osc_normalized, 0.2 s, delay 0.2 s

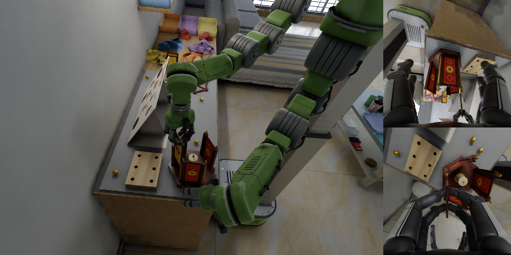R 486 269 1073, -1 0 -100, -87 -50 1, 0, tips 19 -5 145, 18 7 146, -18 6 146, -18 -7 145. L 383 436 1005, 11 -48 -87, 97 23 0, 126, tips 18 74 147, 18 -74 147, -18 -74 147, -18 74 147. Base. Camera 475 736 1645, -4 -68 -74, -100 -3 8

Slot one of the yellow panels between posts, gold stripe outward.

[-0.006, 0.002, -0.033, 0.000, 0.000, 0.000, 0.99, 0.000, 0.000, 0.000, 0.000, 0.000, 0.000, 0.000, 0.000, 0.000, 0.000, 0.000, 0.000, 0.000, 0.000, 0.000, 0.000, 0.000, 0.000, -1.00, 0.000, 0.000, 0.000, 0.000, 0.000, 0.000, 0.000, 0.000, 0.000, 0.000, 0.000, 0.000, 0.000, 0.000, 0.000]
